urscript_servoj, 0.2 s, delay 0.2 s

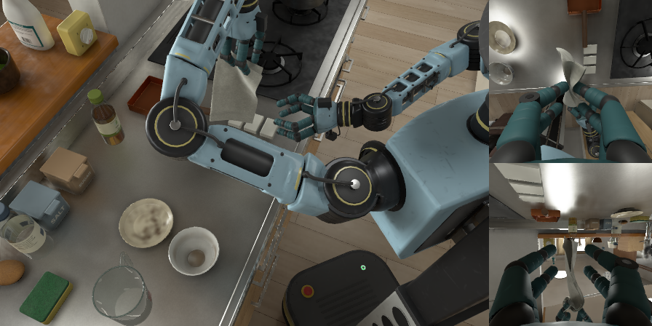R joints 75 20 -105 121 -11 -44 -2, 389 176 156, 49 83 -26, -86 51 0, 39, tips 19 -28 131, 19 28 131, -19 28 131, -19 -28 131. L joints 110 56 -79 100 -72 115 0, 435 261 328, 0 0 -100, 65 -76 0, 2, tips 19 8 131, 19 -9 131, -19 -20 131, -19 20 132. Torso joints 709. Camera -155 494 895, 51 -21 -83, -37 -93 0
servoj([1.3171, 0.3476, -1.8296, 2.1076, -0.1861, -0.7756, -0.0283]) # right
rq_move(165) # right
set_thumb([0.019, -0.028, 0.131]) # right
set_index([0.019, 0.028, 0.131]) # right
set_middle([-0.019, 0.028, 0.131]) # right
set_ring([-0.019, -0.028, 0.131]) # right
servoj([1.9263, 0.9758, -1.3758, 1.7426, -1.2623, 2.0086, -0.0011]) # left
rq_move(252) # left
set_thumb([0.019, 0.008, 0.131]) # left
set_index([0.019, -0.009, 0.131]) # left
set_middle([-0.019, -0.020, 0.131]) # left
set_ring([-0.019, 0.020, 0.132]) # left
set_torso([0.709])

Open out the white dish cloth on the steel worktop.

servoj([1.3198, 0.3478, -1.8288, 2.1095, -0.1827, -0.7766, -0.0292]) # right
set_index([0.019, 0.028, 0.132]) # right
set_middle([-0.019, 0.028, 0.132]) # right
set_ring([-0.019, -0.028, 0.132]) # right
servoj([1.9880, 0.9742, -1.4448, 1.7179, -1.2443, 1.9868, -0.2626]) # left
rq_move(254) # left
set_thumb([0.019, 0.007, 0.130]) # left
set_index([0.019, -0.007, 0.130]) # left
set_middle([-0.019, -0.019, 0.132]) # left
set_ring([-0.019, 0.019, 0.132]) # left
set_torso([0.708])
